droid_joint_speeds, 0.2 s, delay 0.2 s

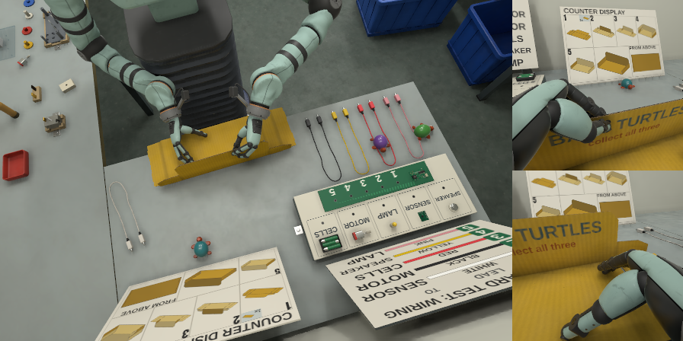R joints -4 13 -39 107 -22 -51 121, 397 -53 11, 47 59 -66, 82 -57 7, 81, tips 17 -10 103, 18 89 104, 7 92 105. L joints 29 42 -51 105 21 -36 104, 477 60 85, 14 -72 -68, -99 -8 -12, 0, tips 13 -34 103, 18 -41 105, 4 -42 105. Torso joints 304. Base. Camera 816 71 853, -33 4 -94, 27 96 -6

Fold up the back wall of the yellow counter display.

[0.00, 0.00, 0.00, 0.00, 0.00, 0.00, 0.00, 0.00, -0.012, -0.003, -0.001, 0.000, 0.000, 0.000, -0.005, -0.006, 0.005, 0.00, 0.00, 0.00, 0.00, 0.00, 0.00, 0.00, 1.00, 0.000, 0.000, 0.000, 0.000, 0.000, 0.000, 0.000, 0.000, 0.000, 0.000, 0.000, 0.000, 0.00]
